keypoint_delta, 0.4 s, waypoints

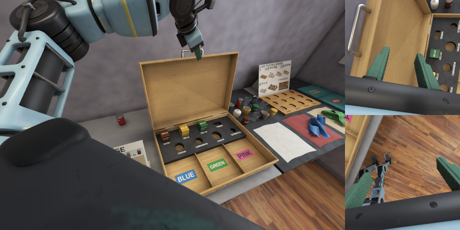R 563 209 86, 0 100 0, 90 0 -43, 110. L 102 137 532, 41 75 52, 30 43 -86, 44. Base. Head 26 43. Camera 1447, 0 68 73, 100 0 0

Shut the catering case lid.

R500500501 L466482612499498505501501497 B500500500 E500500
